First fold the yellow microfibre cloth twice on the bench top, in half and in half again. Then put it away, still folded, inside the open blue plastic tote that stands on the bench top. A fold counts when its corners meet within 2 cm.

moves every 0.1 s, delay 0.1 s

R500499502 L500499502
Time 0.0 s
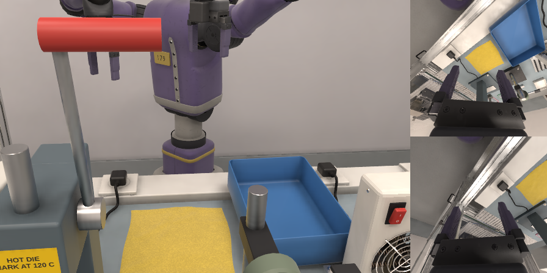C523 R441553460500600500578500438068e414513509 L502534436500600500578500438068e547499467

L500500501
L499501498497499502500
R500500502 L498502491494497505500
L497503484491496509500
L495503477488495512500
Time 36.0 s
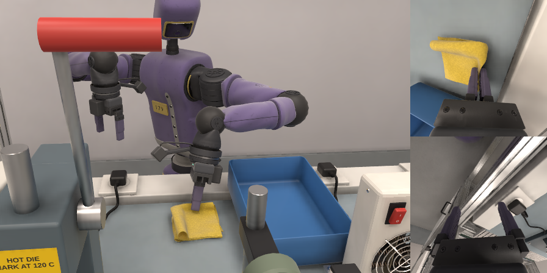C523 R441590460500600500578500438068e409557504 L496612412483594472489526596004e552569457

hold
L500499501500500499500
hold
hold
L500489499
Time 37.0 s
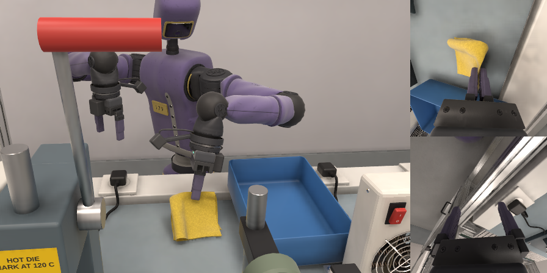C523 R441590461500600500578500438068e409557504 L496599407483595473489525596004e547568452

L497471480502500500500e478492484
L496475481502500500500
L496480483502500500500
L496484485503500501500
L497487488503500501500
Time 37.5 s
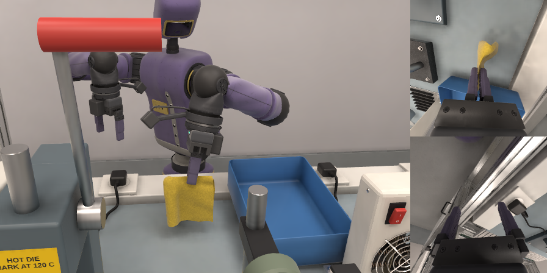C523 R441590460500600500578500438068e409556504 L494585396482596478489520597004e535563445

L498491491502500500500
L498495496
hold
hold
hold
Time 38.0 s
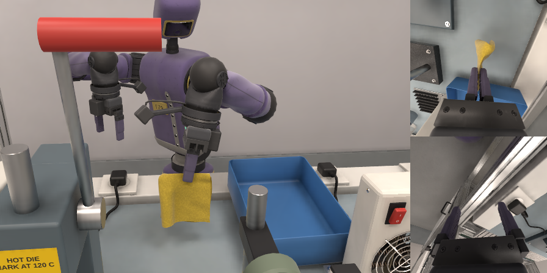C523 R441590461500600500578500438068e409556504 L493582393482597481489517598004e530562443

hold
hold
hold
hold
hold
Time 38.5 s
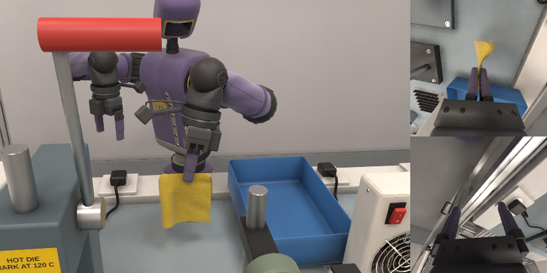C523 R441590461500600500578500438068e409556504 L493582393482596481489517598004e530562443

hold
hold
hold
hold
hold
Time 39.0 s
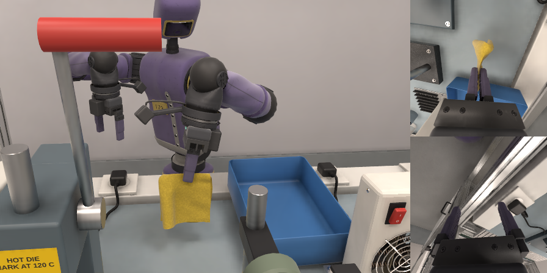C523 R441590461500600500578500438068e409556504 L493582393482596481489517598004e530562443

hold
hold
hold
hold
hold
hold
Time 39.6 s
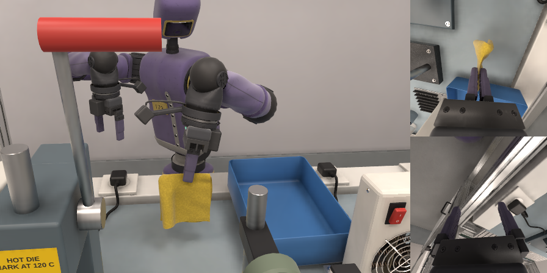C523 R441590461500600500578500438068e409556504 L493582393482596481489517598004e530562443

hold
L498501514505501499500
L495503527511501499500
L494505533514501499500
L494507534515502500500
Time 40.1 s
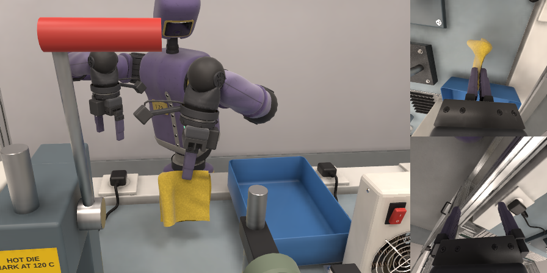C523 R441590461500600500578500438068e409556504 L492583400483598491490507599004e531562444

L495509530514502501500
L496510525512501501500
L497509520510501501500
L499508515508501501500
L500508506
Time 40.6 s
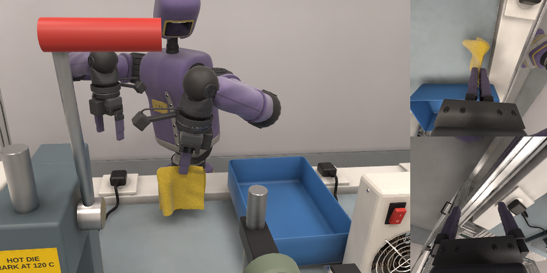C523 R441590461500600500578500438068e409556504 L490589412482597513492485599004e534565444

L500509496
L501509488
L502508482
L502507477
L502506476
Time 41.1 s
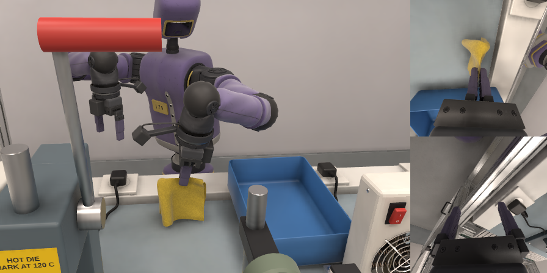C523 R441590460500600500578500438068e409556504 L490594406481597516493482598004e528566442

L503506476498500499500
L503506478496499499500
L502505483495499499500
L502503488496500499500
L501501494
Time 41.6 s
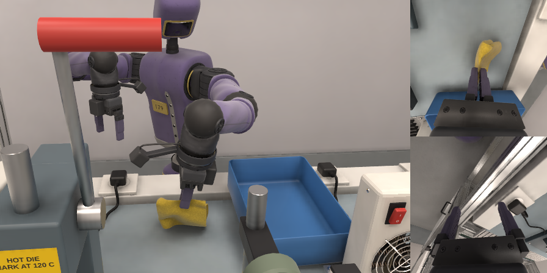C523 R441590460500600500578500438068e409556504 L491597393482598512492486599004e517563440

L500499500498500500500
hold
hold
hold
hold
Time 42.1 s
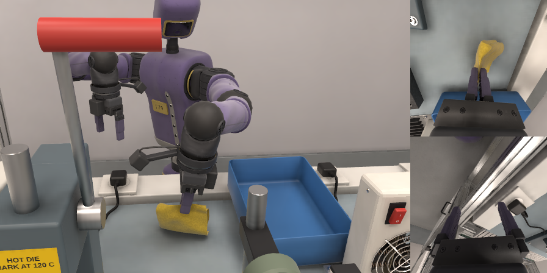C523 R441590461500600500578500438068e409556504 L492597392482598510492488599004e516563440

L500500505
hold
L500499505
hold
hold
hold
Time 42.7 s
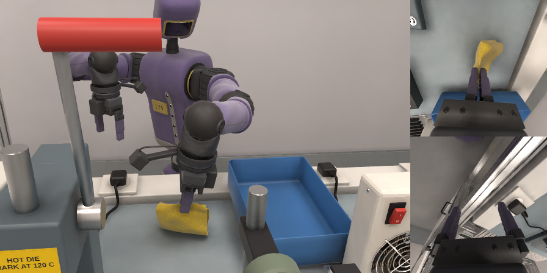C523 R441590461500600500578500438068e409556504 L491597392482598510492488599004e518564440

L501503495494499501500
L502507486488499502500
L502510482486499501500
L502512480485499500500
L503515481486499499500
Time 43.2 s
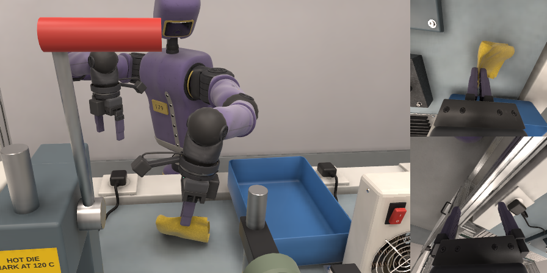C523 R441590461500600500578500438068e409556504 L492602384481598491490507599004e520566440

L503517483488499499500
L502516485490499499500
L501515488491499499500
L501513493493499499500
L501509496496499500500
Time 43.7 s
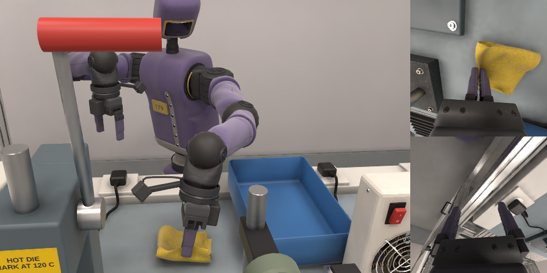C523 R441590460500600500578500438068e409556504 L493611375483595475489524597004e521571440

L501504499
L500501502499500500500
L500499503
hold
hold
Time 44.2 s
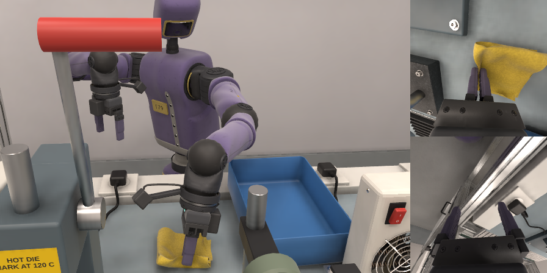C523 R441590461500600500578500438068e409556504 L493613374483595473489525596004e520571440

L499489507499500500500
L498477510498500500500
L498467513497499500500
L496462516497499500500
L495460519498496500500
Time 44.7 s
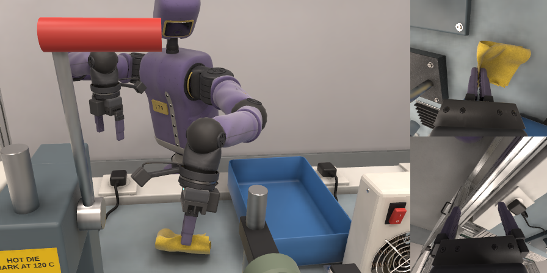C523 R441590461500600500578500438068e409556504 L492600378483594469488529595004e527567442

L495462519499491501500
L493470517500482504500
L492479513502474506500
L493488509503469508500
L495494506503467509500
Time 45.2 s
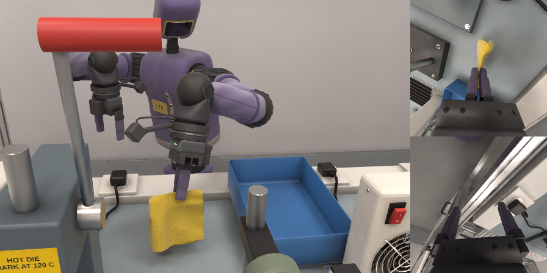C523 R441590461500600500578500438068e409556504 L489586385488593465451525583004e528564442

L497497505503466508500e493495497
L497497504503466508500e490495498
L498497503503467509500
L498498503503467509500
L498499503503466509500
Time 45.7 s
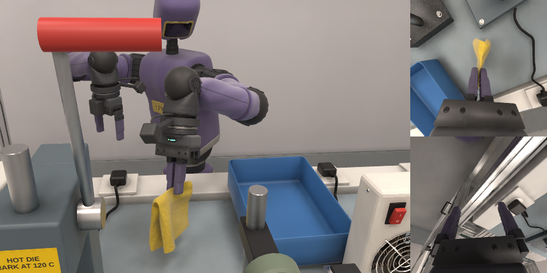C523 R441590461500600500578500438068e409557504 L487585386495594466408509537004e525562442

L498499503502466509500
L497499504501467509500
L497499504500468510500
L497500503498468511500
L497500502497467511500
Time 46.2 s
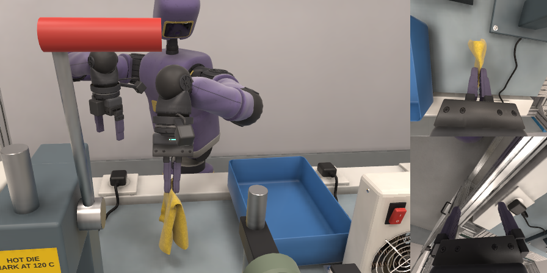C523 R441590461500600500578500438068e409557504 L486585387499594465404490476004e523563441

L497500501496467511500
L497500500495468511500
L498500499493468510500
L498501497491468510500
L497502495488471510500
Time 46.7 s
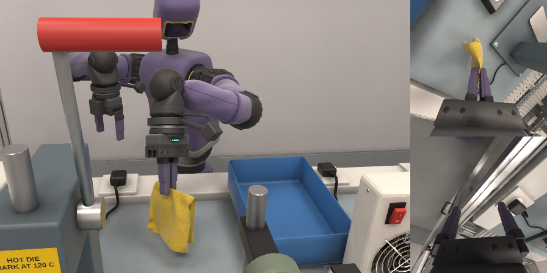C523 R441590461500600500578500438068e409557504 L485586385504589456439467428004e522565441

L497503493484474511500
L498505490478482514500
L498507488472490516500
L498507489470494517500
L498508492472497517500
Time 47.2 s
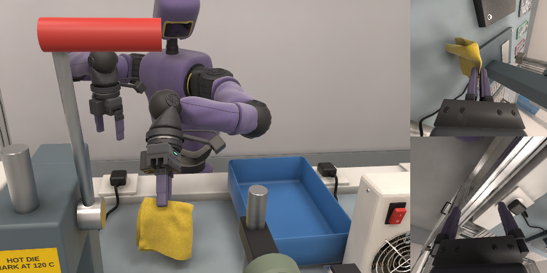C523 R441590461500600500578500438068e409557504 L483589379500564423477425438004e531572443

L500510503481499512500
L502511516490500507500
L503509526495500503497
L504506530
L505506529503499499500
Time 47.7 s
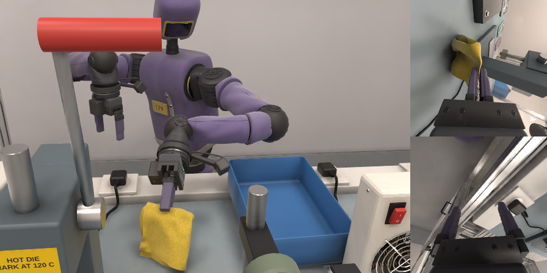C523 R441590461500600500578500438068e409557504 L484594387493546411488412455003e540574448

L504506527505499498508
L503505522506499498500
L503504517506499498500
L502502510504499499500
hold
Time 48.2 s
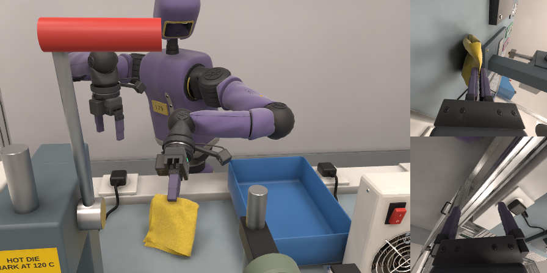C523 R441590461500600500578500438068e409557504 L486597398496554416487416447003e543574450

hold
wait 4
L500499500
hold
hold
hold
